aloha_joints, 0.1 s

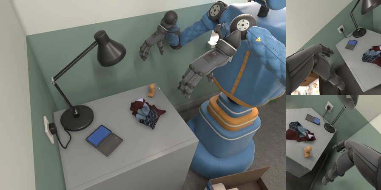R joints 37 32 -5 135 34 -115 28, 482 -284 194, 0 0 -100, 100 0 0, 96, tips 17 -13 122, 29 106 124, 6 107 125, -18 107 121. L joints 111 43 -70 110 73 -98 63, 551 183 371, 0 0 -100, -100 0 0, 96, tips 17 13 122, 29 -106 123, 6 -107 125, -18 -107 121. Torso joints 253. Camera 939 585 824, -30 -65 -69, -91 41 1
[1.938, 0.750, -1.215, 1.924, 1.271, -1.712, 1.093, 1.00, 0.017, 0.013, 0.122, 0.029, -0.106, 0.123, 0.006, -0.107, 0.125, -0.018, -0.107, 0.121, 0.642, 0.560, -0.092, 2.357, 0.592, -2.014, 0.497, 1.00, 0.017, -0.013, 0.122, 0.029, 0.106, 0.124, 0.006, 0.107, 0.125, -0.018, 0.107, 0.121, 0.253]

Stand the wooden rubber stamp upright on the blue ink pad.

[1.937, 0.750, -1.216, 1.922, 1.271, -1.711, 1.092, 1.00, 0.017, 0.013, 0.122, 0.029, -0.106, 0.123, 0.006, -0.107, 0.125, -0.018, -0.107, 0.121, 0.643, 0.560, -0.094, 2.356, 0.591, -2.014, 0.498, 1.00, 0.017, -0.013, 0.122, 0.029, 0.106, 0.124, 0.006, 0.107, 0.125, -0.018, 0.107, 0.121, 0.253]
